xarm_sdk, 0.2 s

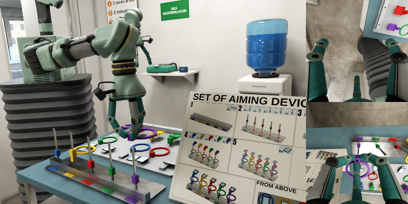R 425 -716 188, 3 -5 -100, -34 94 -6, 14, tips 0 -15 146, 14 8 146, -12 7 145. L 449 64 307, 0 0 -100, 0 -100 0, 142, tips 0 82 147, 71 -41 147, -71 -41 147. Base. Camera 455 -1375 407, 4 98 -21, 100 -6 -6
right.set_servo_cartesian([424.5, -716.0, 188.2, -176.7, 0.5, -159.8])
right.set_gripper_position(83)
right.move_thumb(0.0, -14.5, 146.3)
right.move_index(14.0, 8.1, 145.7)
right.move_middle(-12.4, 6.7, 145.2)
left.set_servo_cartesian([448.5, 63.8, 307.0, -179.9, 0.1, 0.1])
left.set_gripper_position(850)
left.move_thumb(0.0, 82.0, 146.6)
left.move_index(71.1, -41.0, 146.5)
left.move_middle(-71.1, -41.0, 146.5)
base.move(0.0, 0.0, 0.0)

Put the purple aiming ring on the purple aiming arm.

right.set_servo_cartesian([425.2, -715.4, 184.7, -176.4, 0.4, -160.1])
right.set_gripper_position(0)
right.move_thumb(0.0, -7.6, 143.1)
right.move_index(5.0, 1.4, 141.0)
right.move_middle(-4.6, 2.1, 141.2)
left.set_servo_cartesian([448.7, 63.7, 306.9, -179.9, 0.1, 0.0])
